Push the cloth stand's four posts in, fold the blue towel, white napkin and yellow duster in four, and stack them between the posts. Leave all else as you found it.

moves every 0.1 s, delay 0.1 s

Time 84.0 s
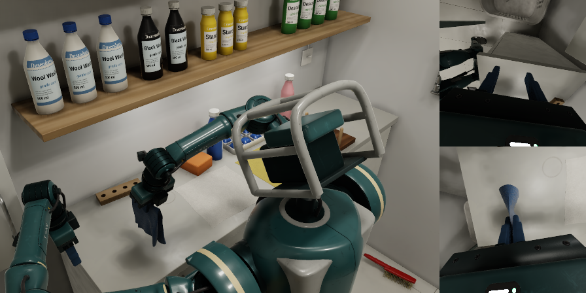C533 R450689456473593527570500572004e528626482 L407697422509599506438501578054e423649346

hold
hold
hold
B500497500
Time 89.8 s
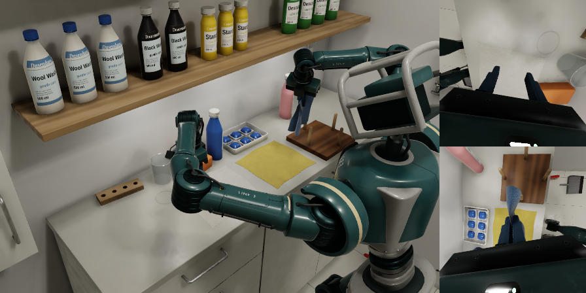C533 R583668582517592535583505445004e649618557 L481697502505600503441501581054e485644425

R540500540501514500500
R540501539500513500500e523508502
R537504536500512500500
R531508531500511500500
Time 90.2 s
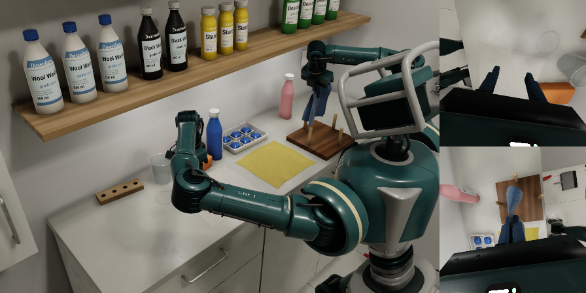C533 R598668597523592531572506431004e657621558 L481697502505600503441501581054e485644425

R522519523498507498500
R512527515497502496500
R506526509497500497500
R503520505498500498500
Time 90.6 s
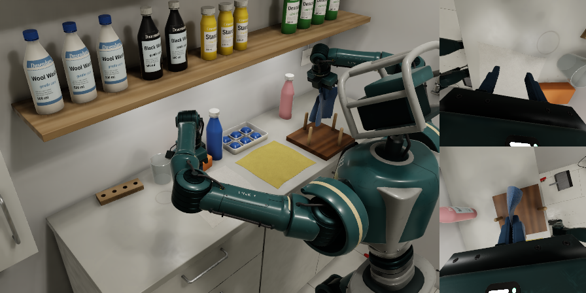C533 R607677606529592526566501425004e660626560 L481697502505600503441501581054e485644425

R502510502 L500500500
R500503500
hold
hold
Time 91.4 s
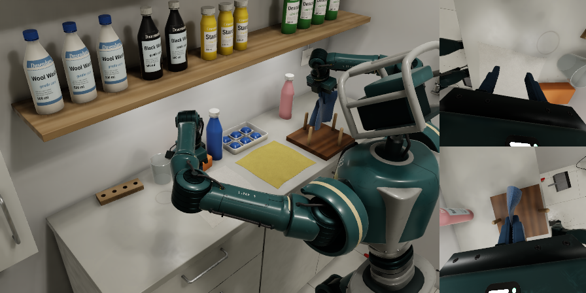C533 R607681607529592525566499425004e660628561 L481697502505600503441501581054e485644425

hold
hold
hold
hold
R494504504501500501500
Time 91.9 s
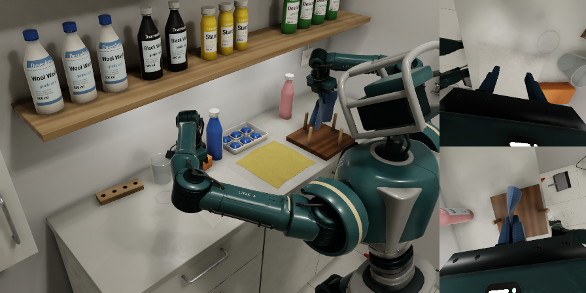C533 R607681607529592525566499425004e660628561 L481697502505600503441501581054e485644425

R488509509502499502500
R482514515503499502500
R479517517503499503500
R483519512503499503500
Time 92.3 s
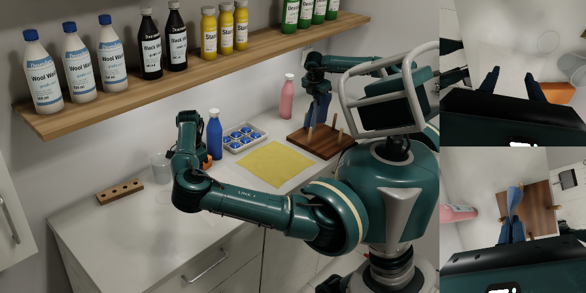C533 R600687612526592529567504426004e654631563 L481697502505600503441501581054e485644425

R491521505503499502500
R501522497e507513504
R509524491501500501500
R514524487505500505500 L500500500
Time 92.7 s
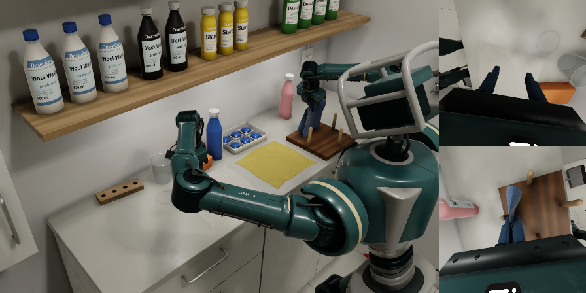C533 R599695612524592531568507427004e653634564 L481697502505600503441501581054e485644425

R516524484509500509500
R516523482511500510500e542519495
R516522482511500510500e541522493
R515521483511500511500e536521491
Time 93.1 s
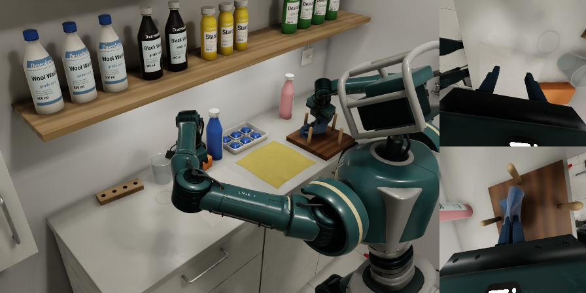C533 R607706604511588546565528430004e673643562 L481697502505600503441501581054e485644425

R513519485510500510500e532519490
R510516488509500509500e525520491
R508512491507501507500e521518492
R505506495504500504500
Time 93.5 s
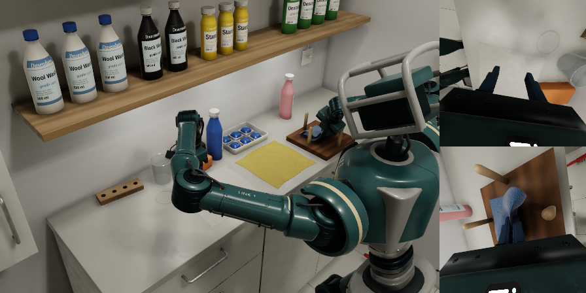C533 R611713599500583556561544434004e683649559 L481697502505600503441501581054e485644425

hold
hold
hold
hold
R502497497
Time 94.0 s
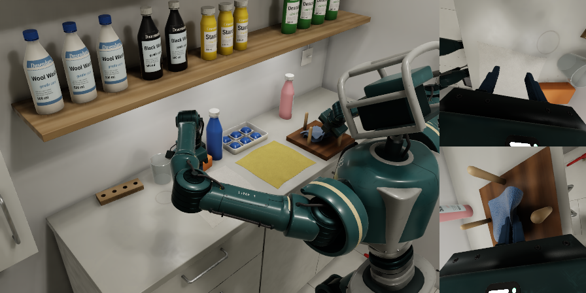C533 R612714598499582558560547435004e686652558 L481697502505600503441501581054e485644425

R505494495500500499500
R507493493499500499500
R506495493
R503501496
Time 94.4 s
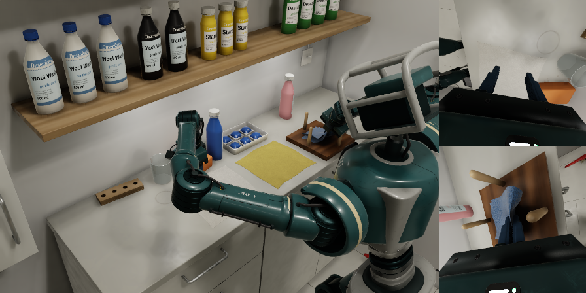C533 R614712596499582557560546435004e688652557 L481697502505600503441501581054e485644425

R501506499
R500506500
hold
hold
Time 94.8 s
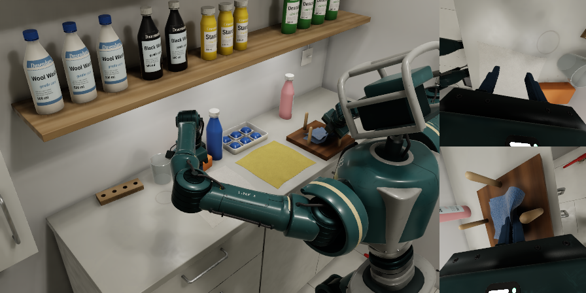C533 R614713595500582557560546435004e688653556 L481697502505600503441501581054e485644425

hold
R500500500500500500520
hold
hold
hold
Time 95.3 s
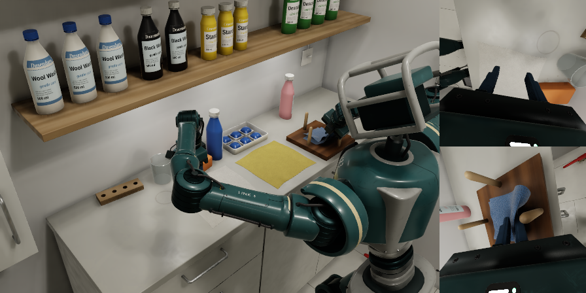C533 R614713595500582557560546435015e688653556 L481697502505600503441501581054e485644425

hold
hold
R500496499
R500490497
R500482496500500500506
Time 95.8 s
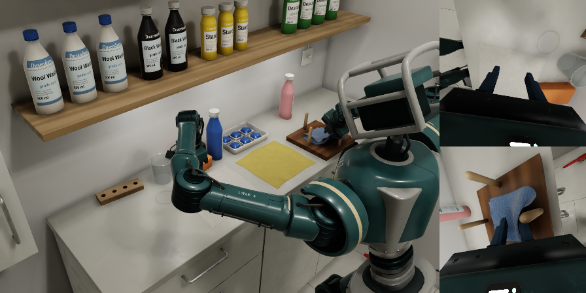C533 R614713595500582557560546435024e689653556 L481697502505600503441501581054e485644425

R501476495
R501478497492499498494
R501485500478497497500
R501491503469495497489
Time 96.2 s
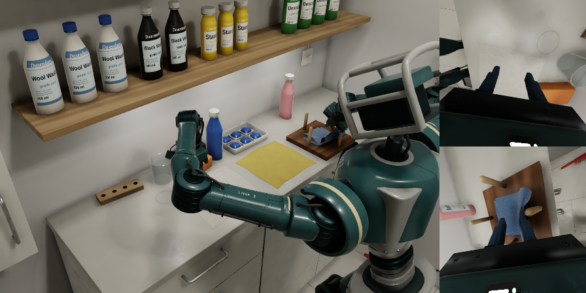C533 R615704593500585553561542433027e690651555 L481697502505600503441501581054e485644425

R502497503468494497500
R501509501472496497500
R501523499479498496500e480496510
R501531499485499496500
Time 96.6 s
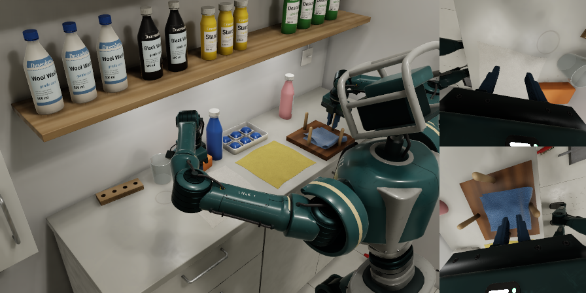C533 R615704594503600507567504426016e682648560 L481697502505600503441501581054e485644425

R502532498488500496500
R503528498490501496497
R502520498494500497500
R502508498
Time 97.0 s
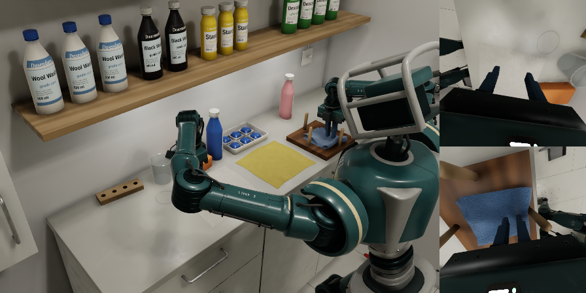C533 R616717594509599490567487427013e676650562 L481697502505600503441501581054e485644425

R501493499501500501500
R500476500504501503500
R499460500505500504500
R496453498509500504525
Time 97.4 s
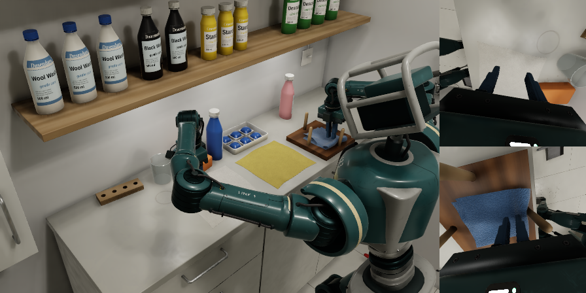C533 R616714593508599492567489427013e678649561 L481697502505600503441501581054e485644425

R493454495514500504500e512488492
R485463489513500503529
R473476482508501502500
R461489476503502501512
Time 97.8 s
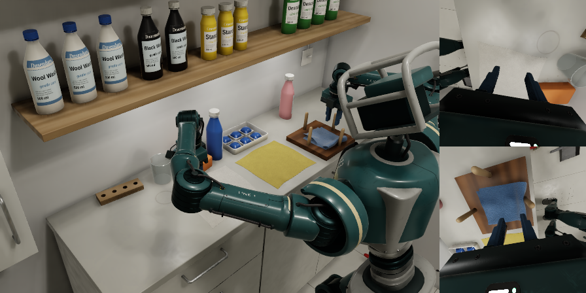C533 R613695591502600508568505427037e682645559 L481697502505600503441501581054e485644425

R452498471500502501500
R448502467498501501500e457485511
R447503467497501501500e454485509
R447503468496502501500e452487506
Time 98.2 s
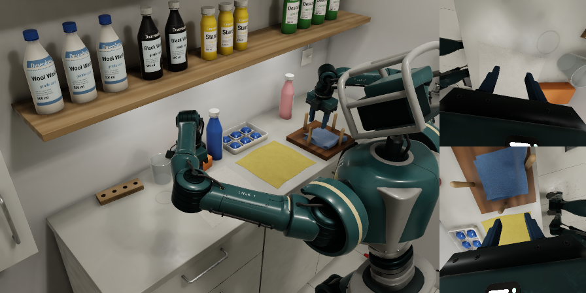C533 R593692579501599510566507425049e668639563 L481697502505600503441501581054e485644425

R447503468496502502500e451490503
R447504467497502502504
R448503468497501501500
R448503468497501501500
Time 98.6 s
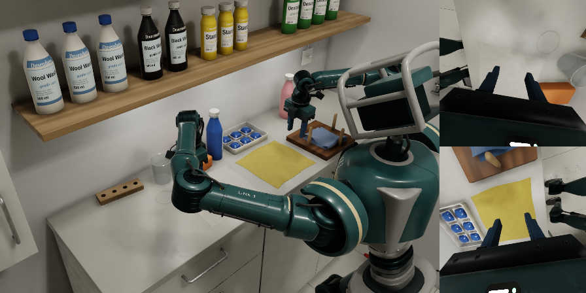C533 R567694562499600505563504423053e640634564 L481697502504600503441501581054e485644425

R448503468497502502500
R448503468497502502500
R448503468497502502500e449500482
R448503468497501502503
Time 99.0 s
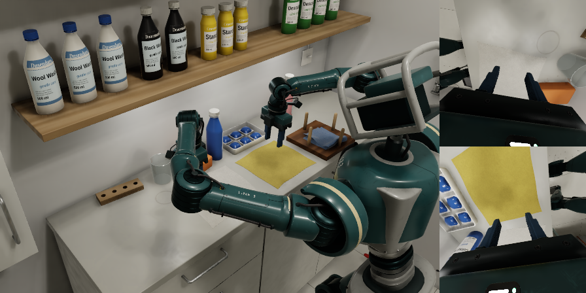C533 R547695550498600501561502421053e623634561 L481697502504600503441501581054e485644425

R450503470497501502500
R458503475498501501500
R471502483499501501500
R484501491
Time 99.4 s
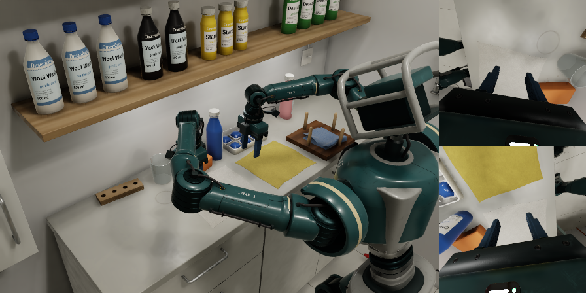C533 R525697536497600496560499420056e601637549 L481697502505600503441501581054e485644425

hold
R499500500
hold
hold
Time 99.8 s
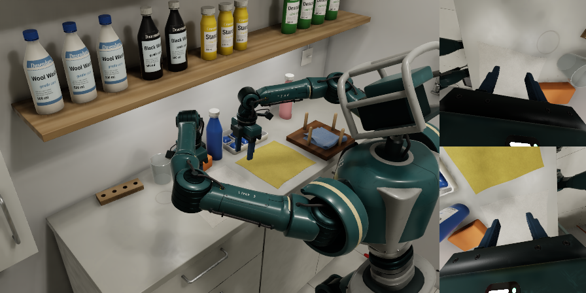C533 R522697534496600496559499420056e599637548 L481697502505600503441501581054e485644425

hold
hold
R501499501
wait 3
R499508499 L500507500
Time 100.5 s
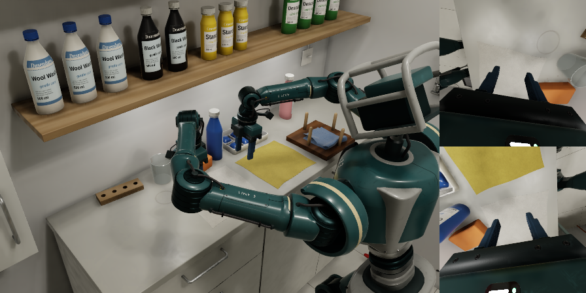C533 R523697534496600496559499420056e600637548 L481697502505600503441501581054e485644425

R499517499 L501517500
R498531498 L502531501
R498540497 L502540502
R498545496499500500500 L502545502
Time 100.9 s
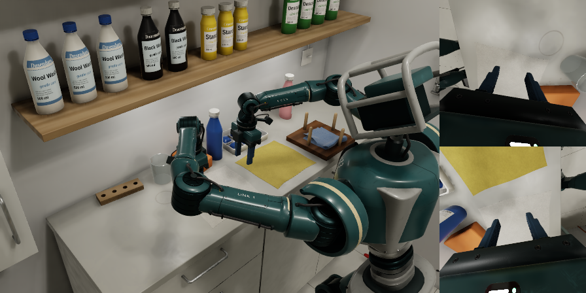C533 R522704534496600496559499420056e599641549 L482705503505600503441501581054e485647426

R498544497 L502544501
R499536498 L502536500501500499500
R500527499 L500527500
R500518500 L500518500500499500500
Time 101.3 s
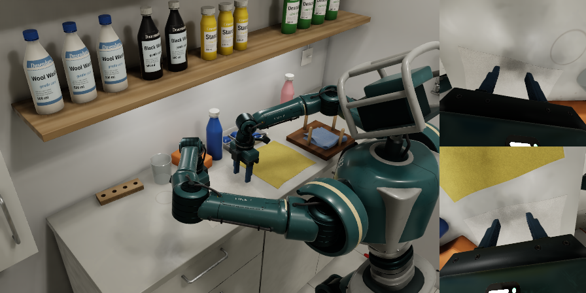C533 R521724532496600495559499420056e596652549 L483724503506600503441501581054e484656427

R500512500 L500512500
R500506500
L500506500
hold
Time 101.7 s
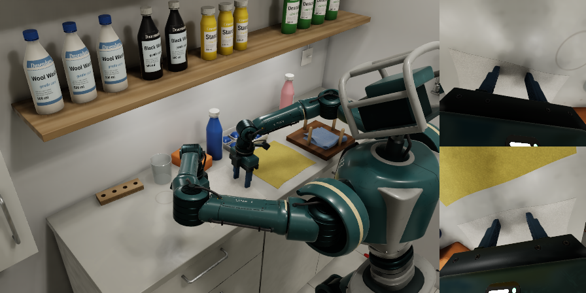C533 R521727532495600496559500420055e596653549 L482727503505600503440500580054e484657427

hold
R500505500499500500490 L500506500500500500490
R501506500 L500506500500500500490
L499506500
R501506501500500499500
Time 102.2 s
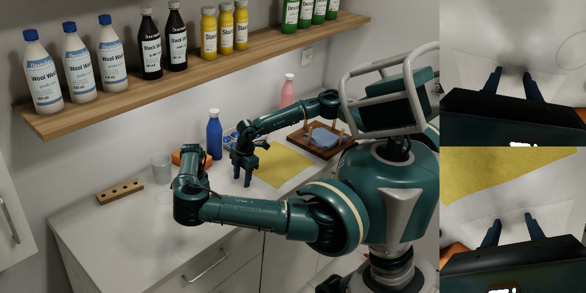C533 R521727532494600496559500420046e596653549 L483727503505600503440501580045e484657427

R500506501500500499490 L499506500500500500490
R500506500500500499490 L500506500500500500490
R500506500500500499490 L500506500500500500490
L499506500500500499490
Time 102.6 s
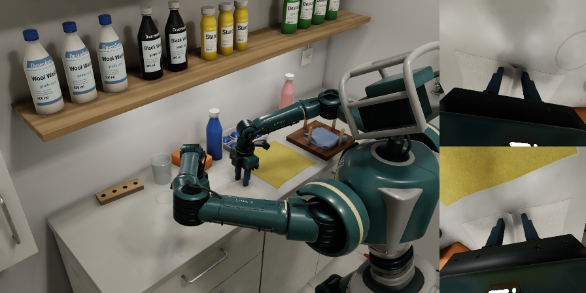C533 R521727532495600496559500419036e596653549 L483727503505600503440501580035e484657428

R500506501499500499490 L499506500500500499490
R500506500 L500506500500500500490
R501505500500500500491 L500505500500501500490
R501503500 L499503499500500500492
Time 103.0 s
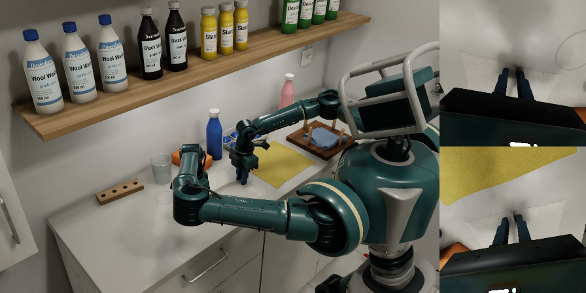C533 R521727533495600496559499419018e596653549 L483727503505600503440500580016e484657427

R501501501499500499495 L499501499500500500493
R501499500499500499495 L500499500
R500499500 L500498500500500499495
R500499500
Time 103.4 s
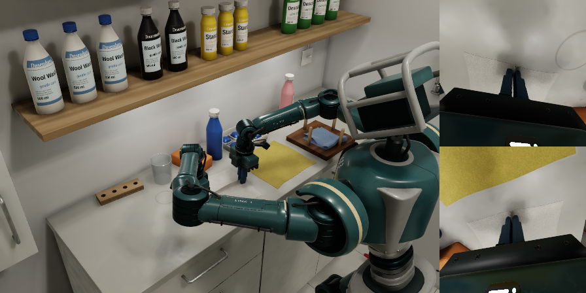C533 R521726533496600495559499419003e596653549 L482727503505600503441500580005e484657427

hold
hold
hold
R500491500 L500492500
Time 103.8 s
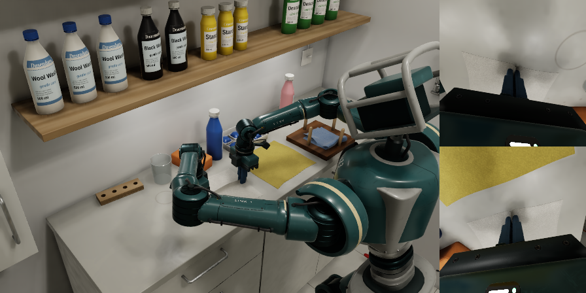C533 R521726532496600495559499419003e596653549 L482727503505600503440501580002e484657427

R500481500 L500482500
R498470503501500501500e502480499 L498470502501500501500e501484498
R496462506503500502500 L496462505502500502500
R493456509504500503500 L493456509504500503500
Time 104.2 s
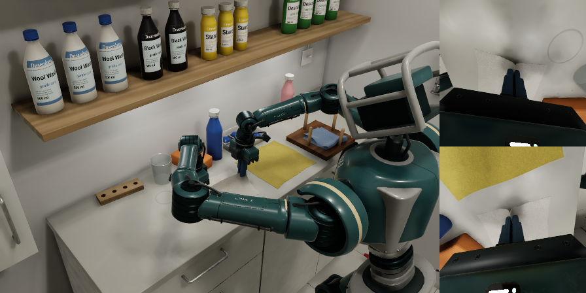C533 R520714534494600497559501419003e597645549 L481715504504600505440498580002e484651426

R492457511505500504500 L492457511505500504500
R495470507509500506500 L495470507508500506500
R501486499512500508500 L501487499511500509500
R507503490514500510500 L507504490514500511500
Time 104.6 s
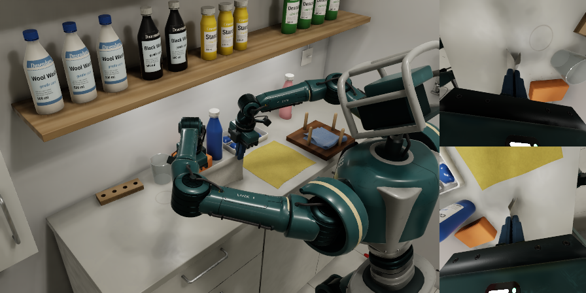C533 R518701537487599507559514420003e599638548 L479702507497599514441487580002e485647425

R511515485516500512500 L511515484516500512500
R514522481517500513500 L514522481517500512500
R515523480517500512500 L515524480517500513500
R515523480517500512500 L515523480517500513500
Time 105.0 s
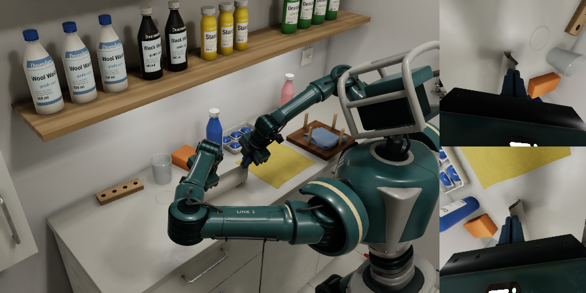C533 R524709529468589533553546429003e601630547 L485710499477589540447454571002e484653403

R514522480516500512500 L514522481516500512500
R513520481513500510500 L514520482513500510500
R512517482510500508500 L513517483510501507500
R510514486507500505500 L511513486508501505500
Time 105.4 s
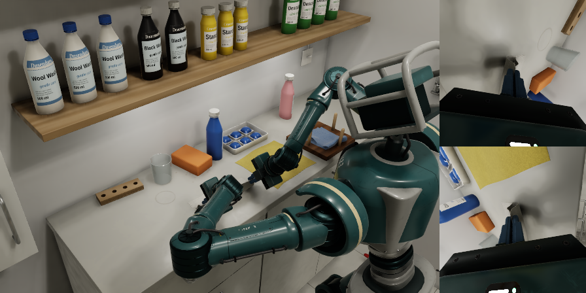C533 R530717521456576549545565439003e595630541 L491718492466576556455435561002e487659392

R508510490505500504526 L508510490505500504526
R504505495 L503505495
L500501499501500501500
L500500500
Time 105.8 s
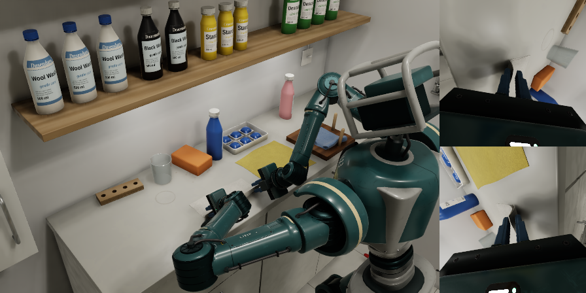C533 R533720518452570553542571444018e590633537 L494721488463570561459429557017e489662386

hold
hold
R501501500499501499509 L500501499498500499509
R503503497492501493500e506497505 L502503496491500494500
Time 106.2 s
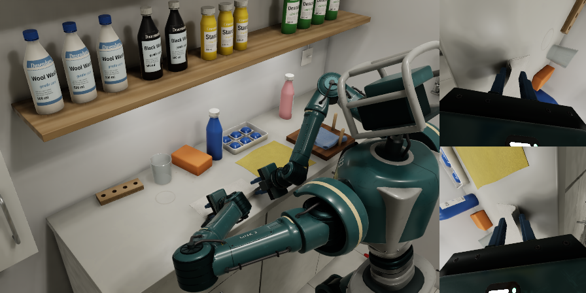C533 R533720518453570553542571443029e590633537 L494721488463570561459429557028e489662386

R505505493483500487518 L504505493483500488515e494488514
R507505491478499485500 L507505492479500484500
R508506490477500484505 L508506491478500483505
R508508489477500483500 L509509489477500482500
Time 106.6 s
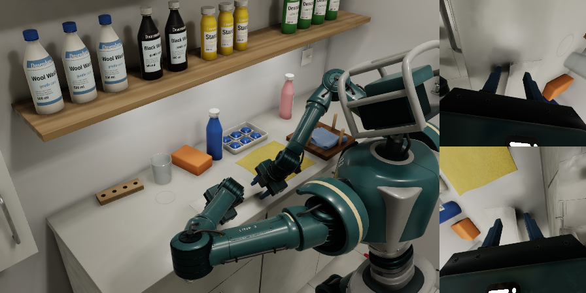C533 R535723514468589533553545428050e595632543 L496723485477589541448454572050e487658391

R508510488477500483503 L509510489477500482503
R508511489479500484500 L510510490479500484500
R507509491482499487500 L509509490482500486500
R505498494489499492500 L506500493489500492500e498495513
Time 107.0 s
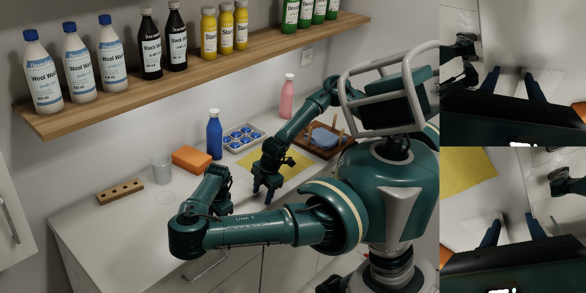C533 R538727509493600499560503420054e600643551 L500727480503600507441496581053e484656404

R501486498496499497504 L501488497496499497500
R496477500500494500500 L491475499
R492473499501487500507 L481468498
R486478497502477500500 L469468497501500499500
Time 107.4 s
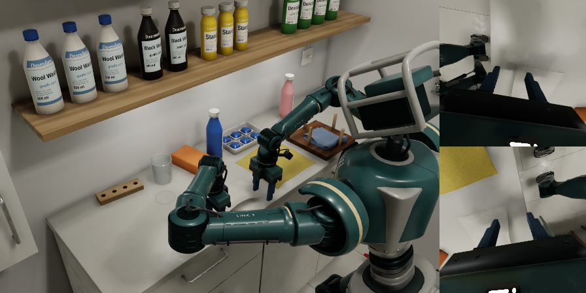C533 R538720509496600495565499424062e601642551 L497720479505600503440501580054e484653404

R481484495502469500508 L458471495
R480487494501467499500 L452473493501500498500
R480487495501466500508 L452473494502500498503
R481487495502466500500 L456475495
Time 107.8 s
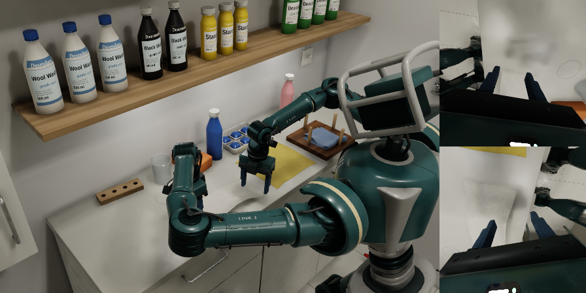C533 R529711506498600496594500465081e595642546 L477705477509599505440501580057e485651399

R480487494502465500507 L460477495501500500500e500491505
R480487494501466500500 L470483496
R480487495501466500508 L481489497500500500500
R480487495502466500500 L491495499
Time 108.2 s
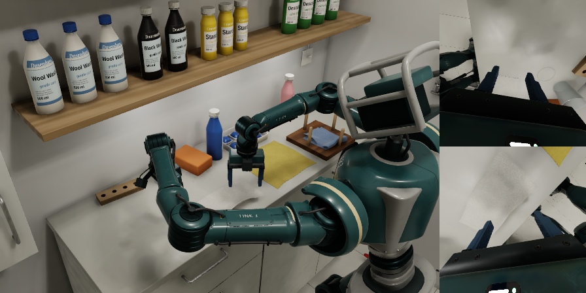C533 R521706504500600497600500510092e590643541 L464698475509599506440500580057e485648400

R481488495502466500505 L497499500500500500500
R483489495501471500500
R486492497501477500500
R492495498501487501500
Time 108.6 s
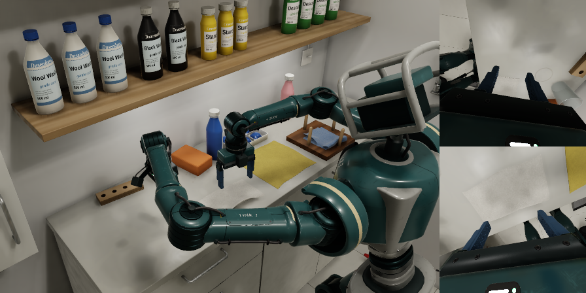C533 R513701502501600499582500557101e582644531 L463697475510599506440501580057e485648401

hold
R500500500500500500500
R500500501
L500500500
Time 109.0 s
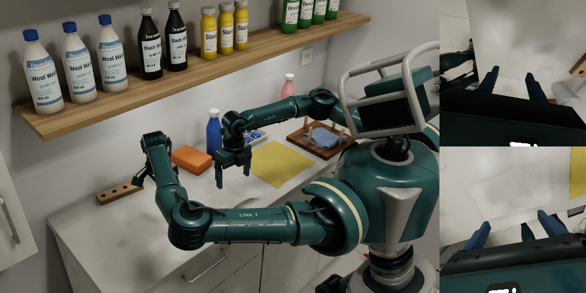C533 R512701502501600500580500559101e582643531 L463697475509599506440501580057e485648401

R500501500
R502506499500499500500
R504514497500498500500
R506525495500497500500
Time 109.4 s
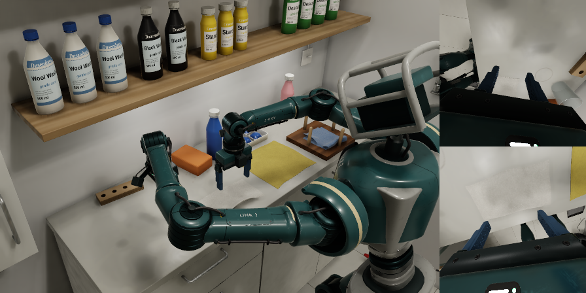C533 R513703501501600500580500560101e582645531 L463697475509599506440501580057e485648401

R508535492500497500500
R508540493500497500500
R507539494500497500500e499515502
R504532497
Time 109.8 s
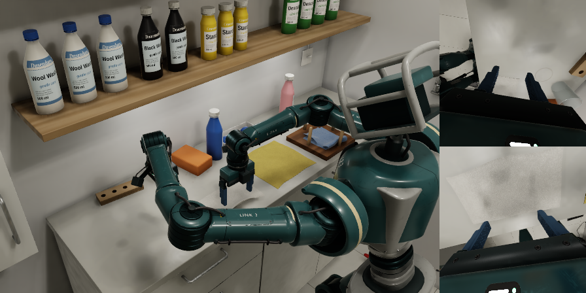C533 R516717499501600500577500564101e582650533 L463697475509599506440501580057e485648401

R502524498
R500517500
R499511500
R500506500
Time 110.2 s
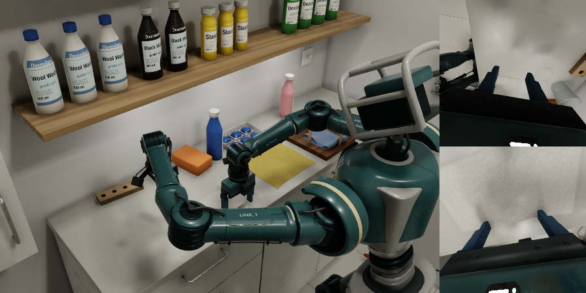C533 R516727498500600500576500564100e582655533 L463697475509599506440501580057e485648401

hold
hold
R501505500500500499490
R501505500500500499490
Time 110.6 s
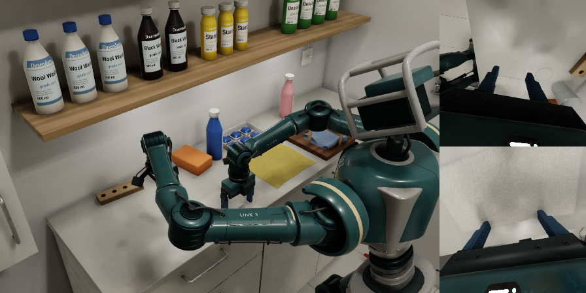C533 R517727498500600500576500564100e582655533 L463697475509599506440501580057e485648401

R501505500500500499490
hold
hold
hold
R501505500500500499490
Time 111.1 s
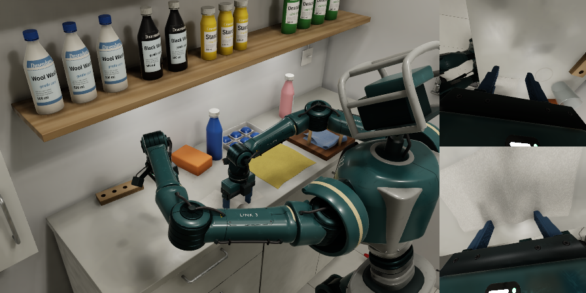C533 R516727498500600500576500564086e582655533 L463697475509599506440501580057e485648401

R501505501
R501505501500500499490
R501505500500500499490
R501505500500500499490
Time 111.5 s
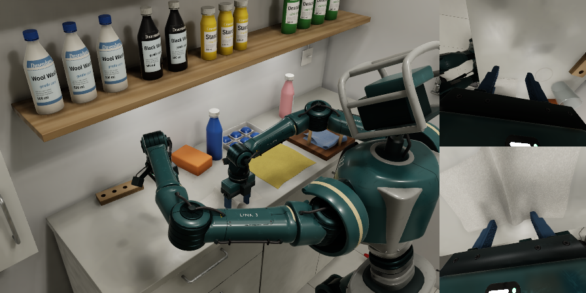C533 R516727498500600500576500564068e582655533 L463697475509599506440501580057e485648401

R501505501500500499490
R501505501500500499490
R502505500499500499490
R502505500499500499490
